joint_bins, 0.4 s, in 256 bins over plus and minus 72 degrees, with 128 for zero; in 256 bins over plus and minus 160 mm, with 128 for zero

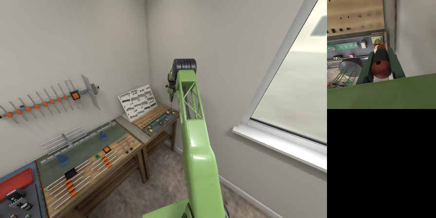R joints 13 52 67 0 60 -54, 1033 -218 163, 1 0 -100, 66 -75 0, 32. Torso joints 615. Base. Camera 25 170 760, 79 -23 -56, -28 -96 0

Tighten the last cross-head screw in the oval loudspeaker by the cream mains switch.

128 128 128 128 127 128 1 128 128 128 128
